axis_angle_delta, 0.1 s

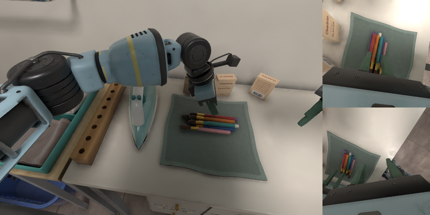R 420 -285 1011, 0 0 -100, -79 -62 0, 56. L 552 -104 910, 0 -47 -88, -100 -1 1, 28. Base. Head 9 49. Camera 201 12 1282, 65 10 -75, 15 -99 0

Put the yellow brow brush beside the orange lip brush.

right position: 0.0 0.0 0.0
left position: -0.9 1.3 2.5; rotation: -0.08 0.49 0.87 8.0
base: 0.0 0.0 0.0
head: 0.2 0.0
